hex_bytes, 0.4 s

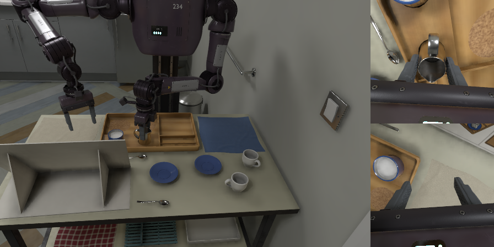R -354 622 829, 11 99 -13, -81 1 -59, 78. L -122 699 888, 0 100 0, 23 0 97, 48. Base. Camera 758, 4 58 81, 100 -7 0

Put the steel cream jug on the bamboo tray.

8008008008008008004BA8017EC82880E7EA8015B4800800800
